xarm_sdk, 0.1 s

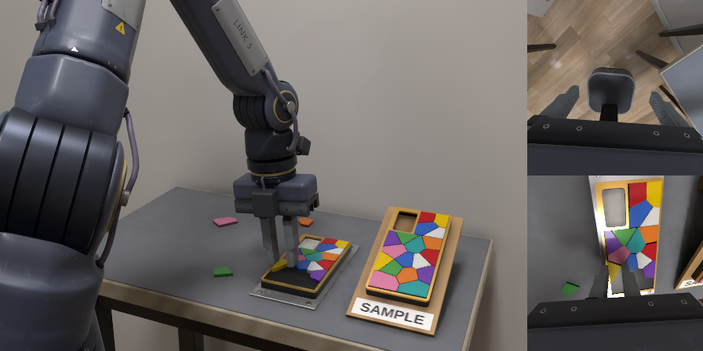R 251 -510 30, -8 -8 -99, -72 -68 12, 19. L 446 -7 251, 0 0 -100, 0 -100 0, 110. Base. Camera -485 -191 437, 88 -35 -33, -37 -93 0
right.set_servo_cartesian([250.9, -509.6, 30.0, 173.1, -0.2, -46.6])
right.set_gripper_position(149)
left.set_servo_cartesian([445.7, -7.4, 250.6, -179.9, 0.1, 0.0])
left.set_gripper_position(850)
base.move(0.0, 0.0, 0.0)

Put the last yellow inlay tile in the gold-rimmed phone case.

right.set_servo_cartesian([251.1, -509.1, 29.2, 173.1, -0.2, -46.6])
right.set_gripper_position(265)
left.set_servo_cartesian([445.7, -7.3, 250.7, -179.9, 0.1, 0.0])
